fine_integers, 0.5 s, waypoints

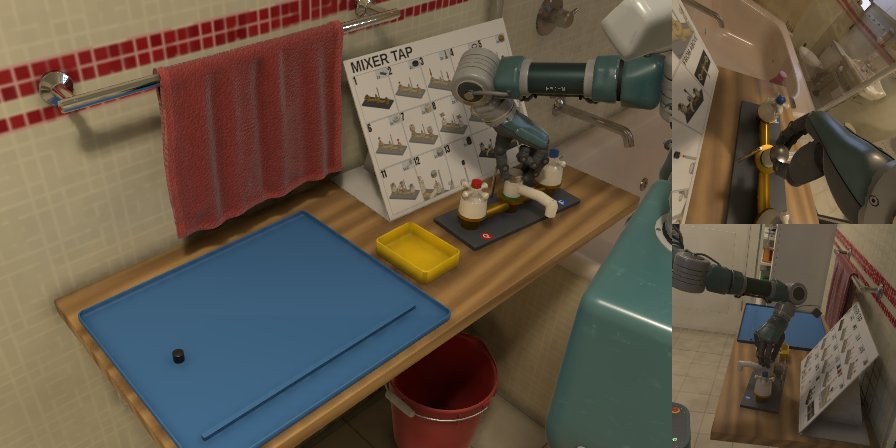R 387 -549 90, 0 0 -100, -73 -68 0, 21, tips 13 29 124, 23 64 126, 7 65 126, -10 43 56, -22 42 51. Base. Camera 49 486 698, 48 -67 -57, -81 -58 1
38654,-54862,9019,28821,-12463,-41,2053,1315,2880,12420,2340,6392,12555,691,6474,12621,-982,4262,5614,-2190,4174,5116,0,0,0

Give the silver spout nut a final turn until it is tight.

38782,-54961,9015,28814,-12569,-15,3691,1448,1875,12422,2323,7400,12568,654,7486,12528,-981,4058,5905,-2111,3891,5314,-5,4,-6
